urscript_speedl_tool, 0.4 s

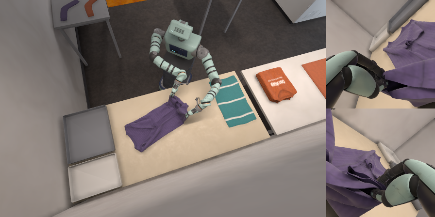R 121 1281 592, -17 95 -26, -51 -31 -80, 1, tips 15 37 103, 18 51 106, 2 50 105. L 243 1281 397, -26 95 -17, 79 31 53, 0, tips 14 -41 101, 18 -49 105, 4 -46 104. Base. Camera 1430, 2 94 34, 100 -3 0

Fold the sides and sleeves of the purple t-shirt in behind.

speedl(in_tool([-0.015, 0.049, -0.053, -0.11, -0.02, 0.06]), a=5) # right
rq_move(255) # right
set_thumb([0.000, 0.000, 0.000]) # right
set_index([0.000, 0.000, 0.000]) # right
set_middle([0.000, 0.000, 0.000]) # right
speedl(in_tool([-0.001, -0.051, -0.053, 0.11, -0.01, 0.01]), a=5) # left
rq_move(255) # left
set_thumb([0.000, 0.000, 0.000]) # left
set_index([0.000, 0.000, 0.000]) # left
set_middle([0.000, 0.000, 0.000]) # left
set_base([0.000, 0.000, 0.000])
